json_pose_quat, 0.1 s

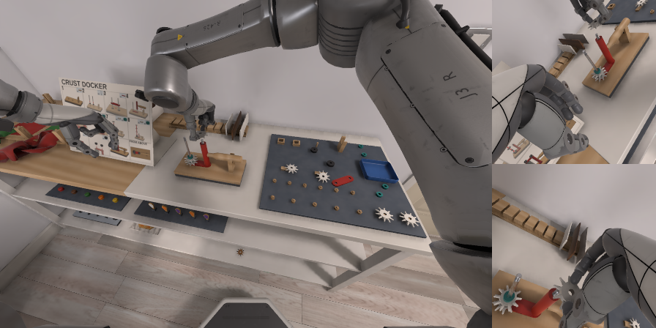R 610 149 189, 6 5 -100, 94 -34 4, 18, tips 15 21 123, 19 62 125, 7 48 67, -11 47 60. L 511 407 203, 0 0 -100, -78 62 0, 30, tips 15 -28 135, 26 -74 136, 7 -74 135, -11 -44 71. Base. Head 0 46. Camera 136 4 530, 70 0 -72, 0 -100 0
{"right": {"position": [0.610, 0.149, 0.189], "rotation": [0.002, -0.817, -0.575, -0.038], "gripper": 0.018, "thumb": [0.015, 0.021, 0.123], "index": [0.019, 0.062, 0.125], "middle": [0.007, 0.048, 0.067], "ring": [-0.011, 0.047, 0.060]}, "left": {"position": [0.511, 0.407, 0.203], "rotation": [0.000, -0.434, 0.901, -0.001], "gripper": 0.030, "thumb": [0.015, -0.028, 0.135], "index": [0.026, -0.074, 0.136], "middle": [0.007, -0.074, 0.135], "ring": [-0.011, -0.044, 0.071]}, "base": [0.000, 0.000, 0.000], "head": [0.002, 0.797]}

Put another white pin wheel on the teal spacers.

{"right": {"position": [0.626, 0.186, 0.189], "rotation": [0.004, -0.812, -0.582, -0.049], "gripper": 0.003, "thumb": [0.016, 0.032, 0.121], "index": [0.021, 0.052, 0.120]}, "left": {"rotation": [0.000, -0.434, 0.901, -0.002]}, "head": [0.003, 0.797]}
